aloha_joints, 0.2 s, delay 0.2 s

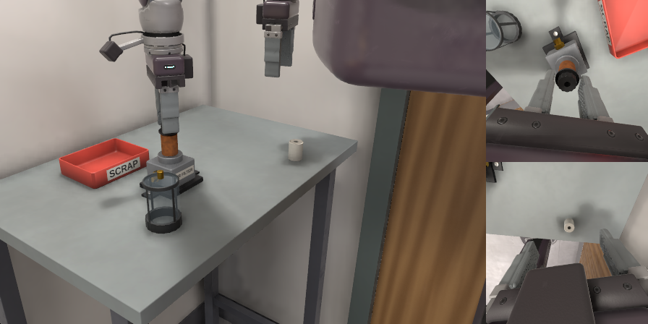R joints 38 30 29 117 0 4 -38, 289 -367 198, 0 0 -100, 0 -100 0, 94. L joints -43 70 17 50 0 42 -99, 439 -169 126, 0 0 -100, 61 -79 0, 37. Torso joints 926. Base. Camera 81 495 389, 28 -86 -42, -95 -32 1
[-0.756, 1.230, 0.290, 0.879, 0.000, 0.741, -1.724, 0.39, 0.660, 0.522, 0.503, 2.041, 0.005, 0.077, -0.667, 1.00, 0.926, 0.000, 0.000, 0.000]

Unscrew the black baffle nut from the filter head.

[-0.757, 1.226, 0.293, 0.883, 0.000, 0.738, -1.714, 0.00, 0.661, 0.521, 0.503, 2.042, 0.006, 0.076, -0.668, 1.00, 0.926, 0.000, 0.000, 0.000]
